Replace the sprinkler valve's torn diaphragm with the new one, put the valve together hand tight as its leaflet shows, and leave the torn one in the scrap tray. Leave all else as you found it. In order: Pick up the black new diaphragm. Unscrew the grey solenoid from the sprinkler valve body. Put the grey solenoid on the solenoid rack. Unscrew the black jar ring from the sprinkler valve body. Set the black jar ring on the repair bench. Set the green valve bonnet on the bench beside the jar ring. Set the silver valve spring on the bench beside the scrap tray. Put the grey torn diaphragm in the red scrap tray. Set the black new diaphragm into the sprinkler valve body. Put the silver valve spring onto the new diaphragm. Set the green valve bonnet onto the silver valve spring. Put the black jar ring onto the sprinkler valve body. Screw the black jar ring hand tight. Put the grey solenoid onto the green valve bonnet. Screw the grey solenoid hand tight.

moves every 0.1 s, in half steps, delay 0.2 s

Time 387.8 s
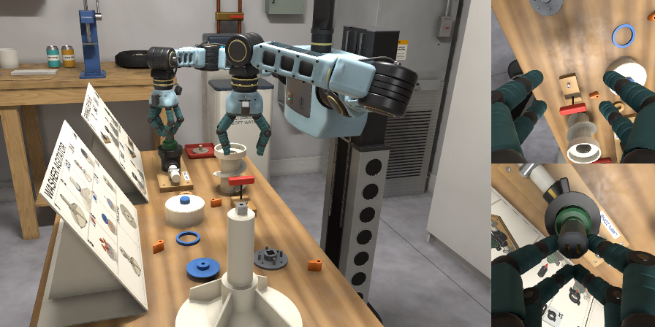C522 R443608580500600500587500452020t518482630i519518630m481505630r481495630e471562651 L504590492500600500400500497059t519538631i519462631m481462631r481538631e572548461

R497498509500550500500i501462476
R498498511500548500500i501462476
R499498510500548500500i501462476
R499498510500548500500i501462476
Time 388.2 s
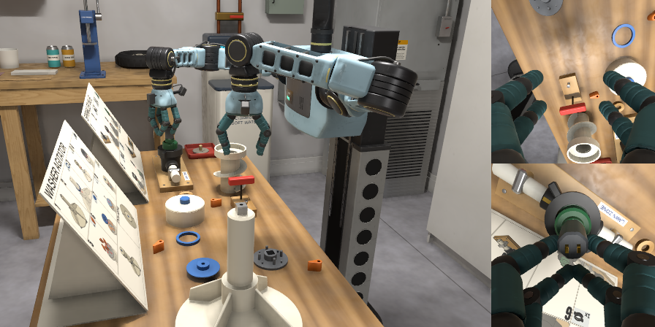C522 R442608581500600500570500428020t518482630i519518630m481505630r481495630e471562652 L503590492500600500400500497059t519538631i519462631m481462631r481538631e572548461

R499498510500548500500i501462476
R501498512500548500500i501462476
R501498512500548500500i501462476
R501498512500548500500t500523490i501462476
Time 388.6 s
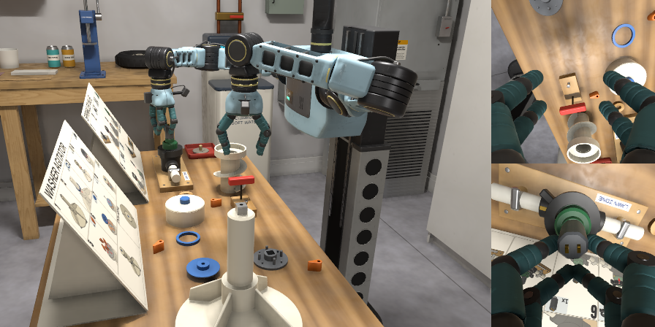C522 R441608582500600500547500412020t518482630i519518630m481505630r481495630e471562653 L503590492500600500400500497059t519538631i519462631m481462631r481538631e572548461

R502498511500548500500i501462476
R502498511500546500500i501462476
R503498508502532499500i501462476
Ri501462476
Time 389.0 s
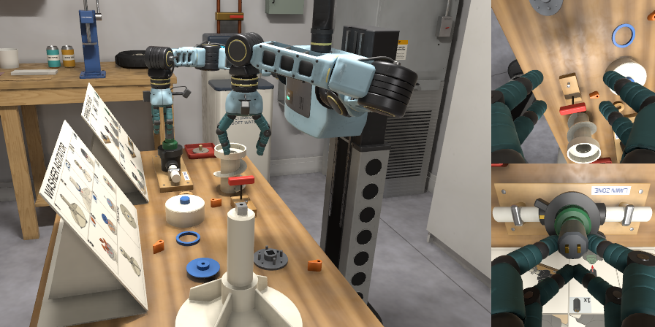C522 R440608583499600500521500402020t518482630i519518630m481505630r481495630e472562654 L503590492500600500400500497059t519538631i519462631m481462631r481538631e572548461

Ri501462476
Ri501462476
R504498502500500500500
hold
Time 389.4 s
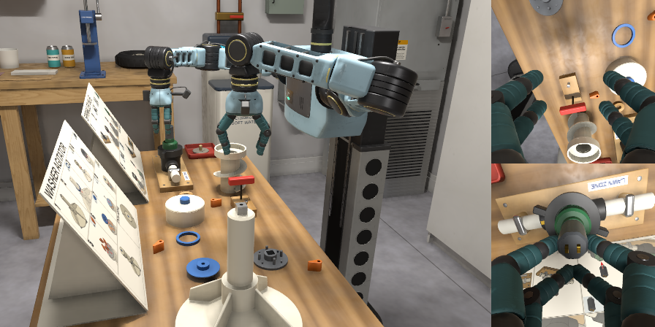C522 R440608584500600500510500400020t518482630i519518630m481505630r481495630e472562654 L503590492500600500400500497059t519538631i519462631m481462631r481538631e572548461

Rt500512496i501479491m500481489r500519489
Rt500501500i500501500m500501500r500501500
Rt500498500i500502500m500502500r500498500
Rt500496500i500504500m500504500r500496500
Rt500490500i500510500m500514500r500484500
Rt501488500i500510500m500518500r500482500
